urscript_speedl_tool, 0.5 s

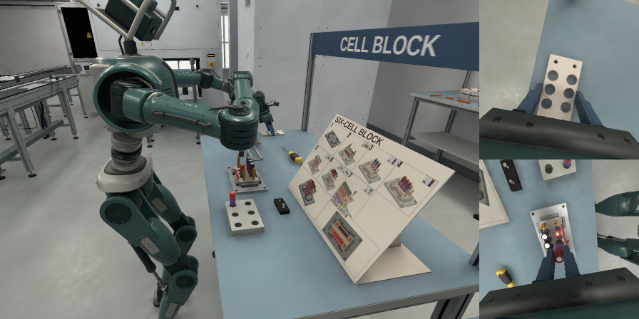R 5 326 853, 0 100 -1, -98 0 -18, 17. L 177 469 1398, 36 93 7, 18 0 -98, 61. Base. Camera 484, 0 42 91, 100 1 0

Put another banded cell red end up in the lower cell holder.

speedl(in_tool([-0.020, -0.001, 0.117, 0.00, 0.00, 0.00]), a=5) # right
rq_move(255) # right
speedl(in_tool([0.000, 0.000, 0.000, 0.00, 0.00, 0.00]), a=5) # left
rq_move(135) # left
set_base([0.000, 0.000, 0.000])
